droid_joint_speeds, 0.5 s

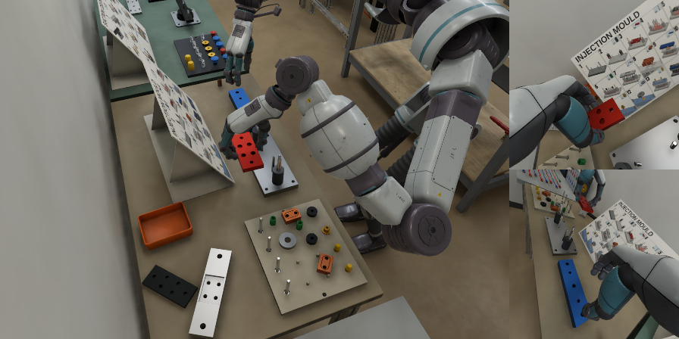R joints 108 60 -79 126 80 -59 12, 611 -123 140, 1 -1 -100, 58 82 0, 71, tips 21 12 153, 34 103 155, 9 104 155. L joints 70 50 -26 128 45 -104 50, 657 272 182, 1 -1 -100, -99 -13 0, 50, tips 21 -23 153, 33 -93 155, 9 -93 154. Torso joints 428. Base. Camera 756 941 885, -12 -64 -76, -98 18 0

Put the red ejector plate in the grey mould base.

[0.00, -0.01, 0.00, 0.00, 0.00, -0.01, 0.01, 0.40, 0.000, 0.000, 0.000, 0.000, 0.000, 0.000, 0.000, 0.000, 0.000, 0.31, 0.11, -0.61, 0.34, 0.05, -0.02, 0.66, 0.71, 0.000, 0.000, 0.000, 0.000, 0.000, 0.000, 0.000, 0.000, 0.000, -0.001, 0.000, 0.000, 0.000]
